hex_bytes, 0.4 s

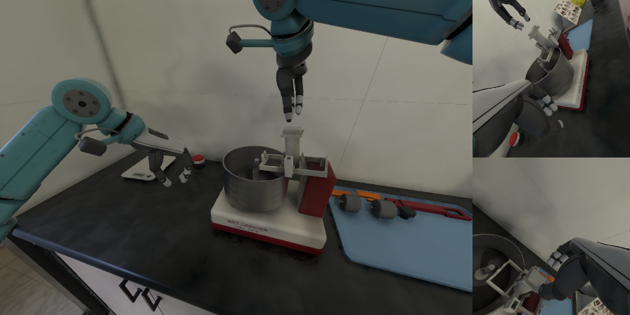R 130 89 376, 17 98 -6, 46 -2 89, 46, tips 15 16 125, 21 77 125, 4 78 125. L -152 241 316, -1 100 0, -84 -1 -54, 21, tips 15 -29 124, 21 -65 125, 5 -65 125. Base. Head 0 29. Camera 450, 0 49 87, 100 0 0

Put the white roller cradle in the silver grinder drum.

8027F198280E81881C85E800800800800800800800800800800800800800800800C71800800800800800800800800800800800800800800
